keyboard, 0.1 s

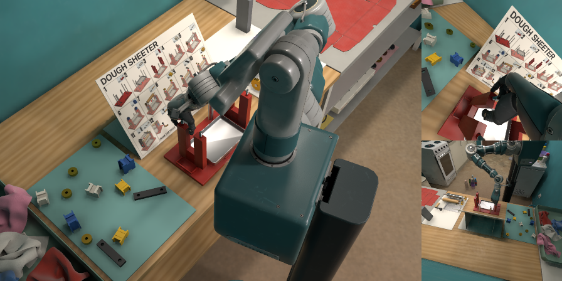R -78 1065 858, 11 99 -10, -75 14 65, 29, tips 15 16 124, 15 77 125, 6 44 74, -10 41 65, -21 39 58. Base. Camera 1220, 0 80 60, 100 0 0

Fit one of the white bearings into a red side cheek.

> r6 s1
